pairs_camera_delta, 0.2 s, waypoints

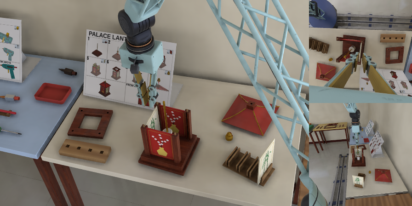R -22 -13 1521, 9 71 70, -90 -23 36, 16. Base. Camera 1318, -10 -71 -70

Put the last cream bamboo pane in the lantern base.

position x=+5 y=-35 z=-40 rotation rx=-0.2 ry=+1.3 rz=+0.8 | base forward=+0 left=+0 turn_left=+0.0
